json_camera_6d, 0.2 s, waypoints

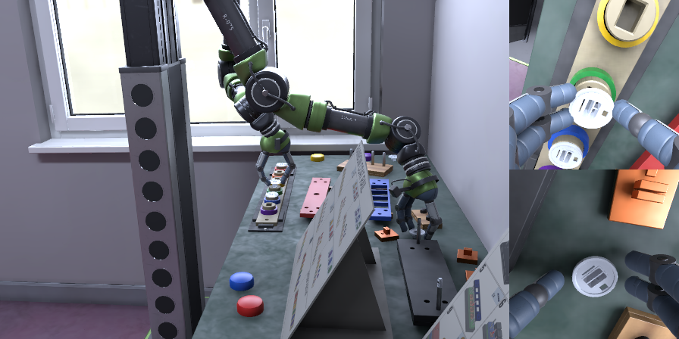R 398 147 1281, 4 95 32, -45 -27 85, 50, tips 0 -34 146, 12 33 147, -12 33 147. L 63 31 1579, 2 97 25, 99 -5 15, 29, tips 0 23 145, 12 -22 146, -12 -23 146. Base. Camera 557, -5 -95 -29
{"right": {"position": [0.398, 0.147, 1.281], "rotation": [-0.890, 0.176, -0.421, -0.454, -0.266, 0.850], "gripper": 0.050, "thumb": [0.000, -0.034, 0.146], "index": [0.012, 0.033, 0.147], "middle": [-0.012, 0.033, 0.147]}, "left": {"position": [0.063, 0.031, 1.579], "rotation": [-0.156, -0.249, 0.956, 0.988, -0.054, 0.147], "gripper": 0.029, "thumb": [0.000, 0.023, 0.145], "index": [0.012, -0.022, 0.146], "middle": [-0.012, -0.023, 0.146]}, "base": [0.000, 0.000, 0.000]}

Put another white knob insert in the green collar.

{"right": {"position": [0.398, 0.148, 1.280], "rotation": [-0.890, 0.176, -0.420, -0.454, -0.266, 0.850], "gripper": 0.049, "thumb": [0.000, -0.034, 0.146], "index": [0.012, 0.033, 0.147], "middle": [-0.012, 0.033, 0.147]}, "left": {"position": [0.062, 0.033, 1.579], "rotation": [-0.155, -0.239, 0.959, 0.988, -0.048, 0.148], "gripper": 0.014, "thumb": [0.000, 0.013, 0.143], "index": [0.012, -0.016, 0.144], "middle": [-0.012, -0.014, 0.143]}, "base": [0.000, 0.000, 0.000]}
